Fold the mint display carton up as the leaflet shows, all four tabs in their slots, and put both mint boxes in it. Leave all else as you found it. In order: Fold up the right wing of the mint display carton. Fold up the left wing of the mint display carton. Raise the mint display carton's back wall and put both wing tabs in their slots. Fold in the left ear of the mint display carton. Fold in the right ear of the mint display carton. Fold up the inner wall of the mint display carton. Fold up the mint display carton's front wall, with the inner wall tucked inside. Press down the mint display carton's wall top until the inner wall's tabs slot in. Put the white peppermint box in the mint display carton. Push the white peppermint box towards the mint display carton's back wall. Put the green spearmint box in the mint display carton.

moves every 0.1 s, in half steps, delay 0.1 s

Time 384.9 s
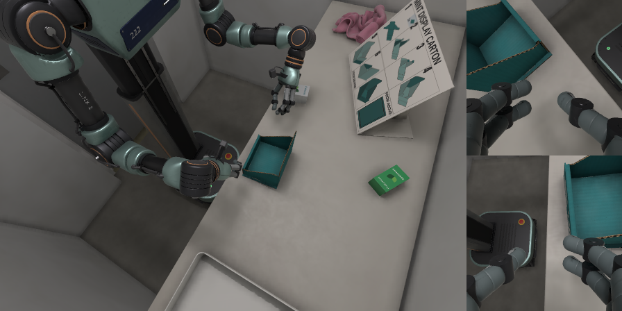C563 R478668325518584552591507458037t500473645i512527646m488527646e400639328 L527675383471580447463542583030t500524646i512477646m488478647e475640451

R425474463480508497500t500495500i500504500m500504500 L550496587520542446500t500505500i500495500m500494500
R436468462473506501500 L556502586527544458500t500512500i500488500m500488500
R454458461470502507500t500496500i500504500m500505500 L560500585530544468500t500505500i500495500m500495500
R471448459468502517500m500503500 L561494587532542476500t500512500i500488500m500488500
R482454467474504519500 L546492568526532486500t500515500i500485500m500485500
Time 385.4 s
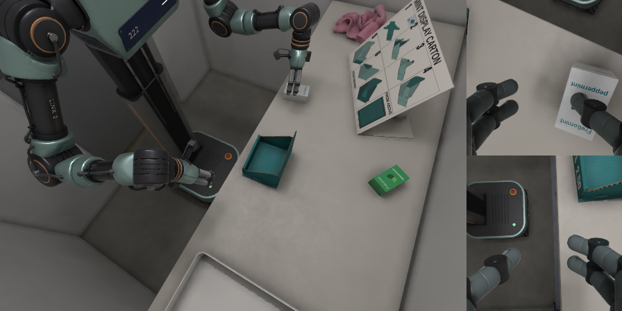C563 R461659313518594530588498453047t500467645i512531646m488532646e376627310 L542674408492596474517527595053t500536646i512466647m488466647e480639461

R491476484 L521496534
L502498508504504498500
R494498501
L495498498
hold
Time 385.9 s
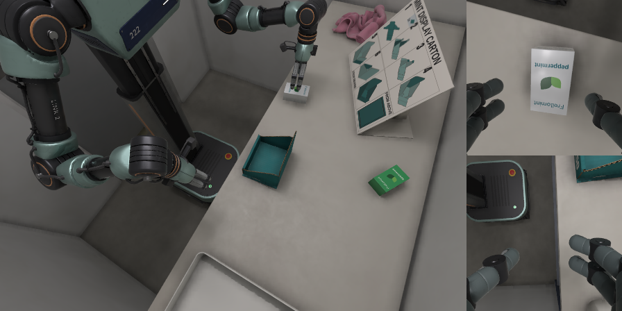C563 R459654310512597521588500452049t500466645i512533646m488532646e379626307 L547674414495599484529517594081t500550646i512452647m488452647e484637463

hold
hold
R497498504 L501502502
hold
hold
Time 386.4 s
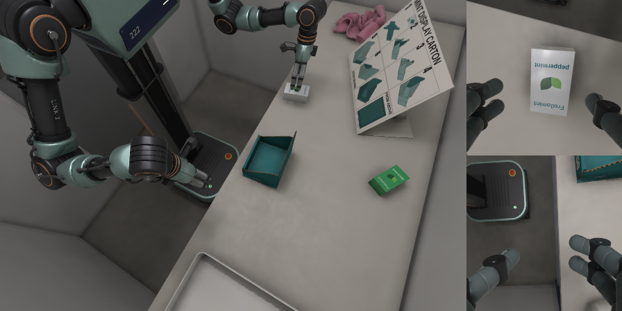C563 R459654310512597521588500452049t500466645i512533646m488532646e379626308 L547674414494599484529517594081t500550646i512452647m488451647e484638463

hold
L503530501t500498500
L507560501t500494500i500503500m500503500
L504562500t500497500
L502550499t500496500i500503500m500503500
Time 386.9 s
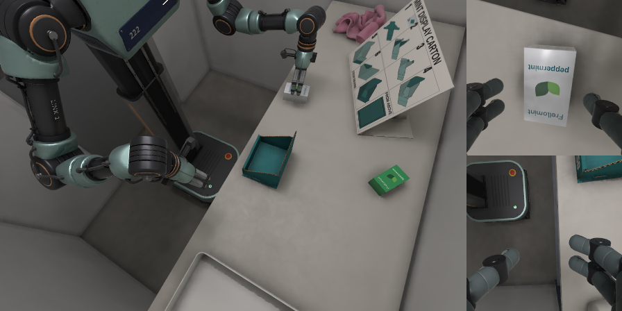C563 R459654310512597521588500452049t500466645i512533646m488532646e379626308 L549684414494599484529517594076t500546646i512453647m488453647e483638461

L499536503t500492500i500507500m500507500
L499522503t500501500i500501500m500501500
L499510503t500496500i500506500m500506500
L498502501t500496500i500505500m500505500
Lt500496500
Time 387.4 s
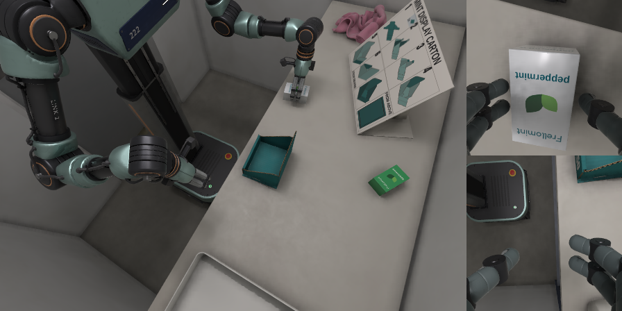C563 R459654310512597521588500452049t500466645i512533646m488532646e379626308 L549690414494599484529517594067t500542646i512458647m488458647e482638461

Li500502500m500502500
Lt500492499i500506500m500506500
Lt500498500i500501500m500501500
Lt500494499i500505499m500505499
Lt500491498i500508499m500508499
Lt500487497i500511498m500511498
hold
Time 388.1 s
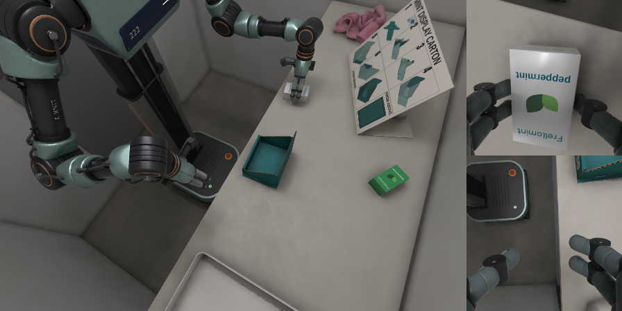C563 R459654310512597521588500452049t500466645i512533646m488532646e379626308 L549690414494599484529517594053t500535645i512465646m488465646e482639461

L498490501t500487497i500511498m500511498
L498480501
L501464502
L501448502500496500500m500510499
L505434513497468499500
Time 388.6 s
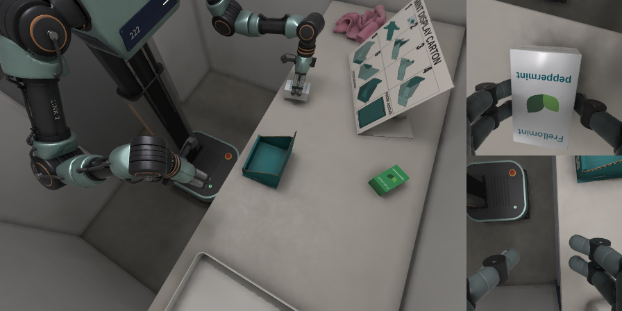C563 R459654310512597521588500452049t500466645i512533646m488532646e379626308 L549685414495599484528517594052t500535645i512466646m488466646e482638461

L509428525496438497500
L509432534495426496500
L508436535493424495500
L506438536492424493500
L506436536491424491500
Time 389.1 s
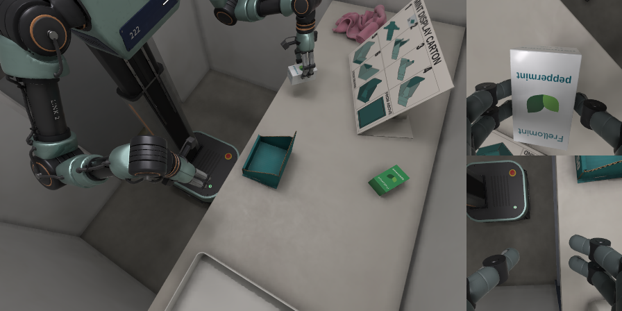C563 R459654310512597521588500452049t500466645i512533646m488532646e379626308 L552667421510598480472522593052t500535645i512466646m488466646e484636473

L502430533489426492500
L499424532488426495500
L496418530487426498500
L491422525488430502500
L491448516490454503500
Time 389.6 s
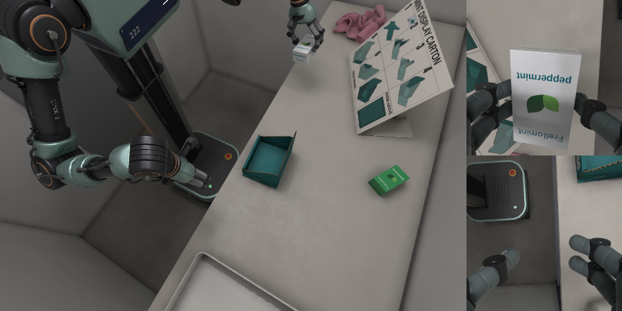C563 R459654310512597521588500452049t500466645i512533646m488532646e379626308 L552645430528595485417532545052t500535645i512466646m488466647e489626493

hold
L498496501
hold
hold
B501498494
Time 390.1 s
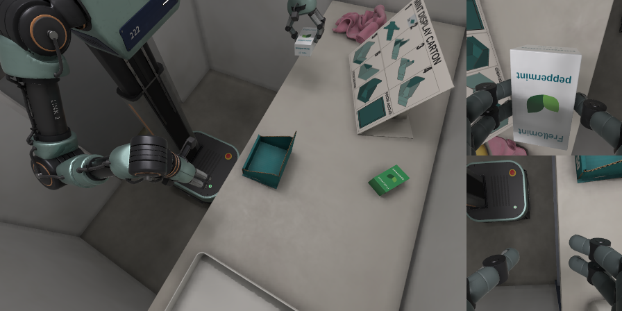C563 R459654310512597521588500452049t500466645i512533646m488532646e379626308 L552643431529595485414532539052t500535645i512466646m488466647e491624494

B503495483
B506492470
B508489458
R497502495500500500500 B509486448
B511483441
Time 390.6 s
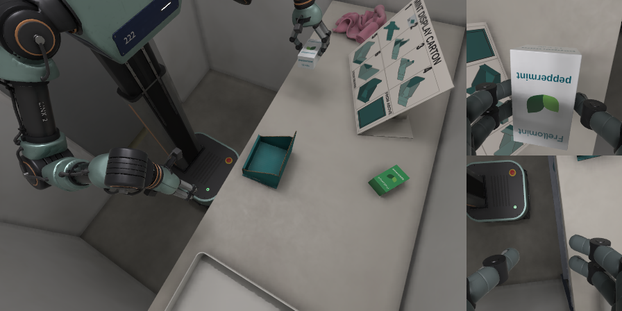C563 R446654299514597519581500441049t500466645i512533646m488532646e367627307 L554643407526595481419532549052t500535645i512466646m488466647e501624478

B512481434
R496498501 B512480427
B513480424
L496496501 B513479425
B512479427
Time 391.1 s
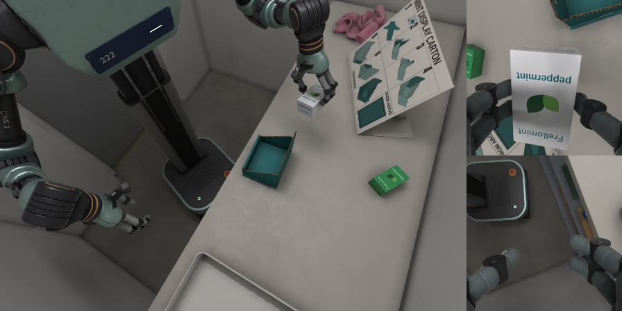C563 R414654282519597515562500421049t500466645i512533646m488532646e340627311 L547643356520595475436532569052t500535645i512466646m488466646e515624439

B512480428
B511483436
B510484442
B508487453
B507490461
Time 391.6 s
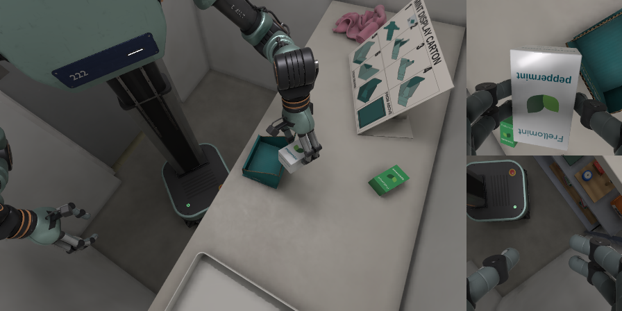C563 R383654274522597510542500409049t500466645i512533646m488532646e318627320 L530643315514595471454532583052t500535645i512466646m488466647e519624403

B505493473
B503497487
hold
hold
hold
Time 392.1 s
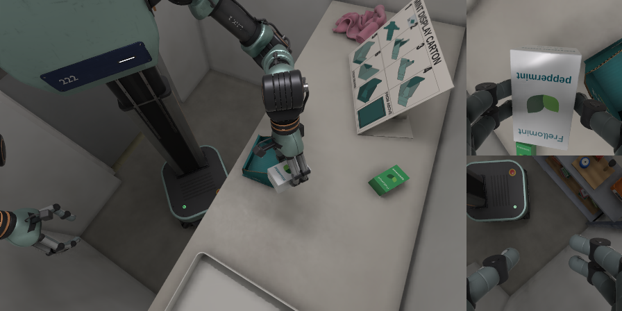C563 R376654273522597509537500407049t500466645i512533646m488532646e313627322 L525643306512595470458532585052t500535645i512466646m488466647e518624395

hold
hold
hold
hold
hold
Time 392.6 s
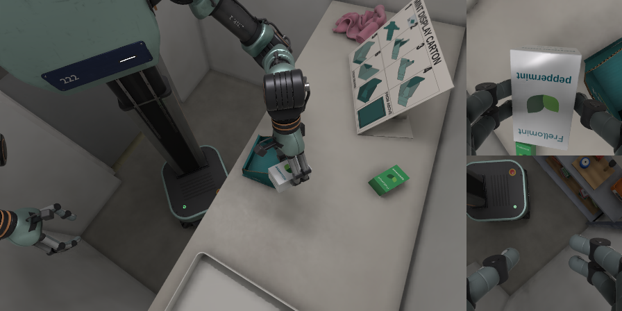C563 R377654273522597509537500407049t500466645i512533646m488532646e314627322 L525643307512595470458532585052t500535645i512466646m488466647e519624395

hold
L478494532502490501500
L457494560503478503500
L447500574505470504500
L447510578507466505500
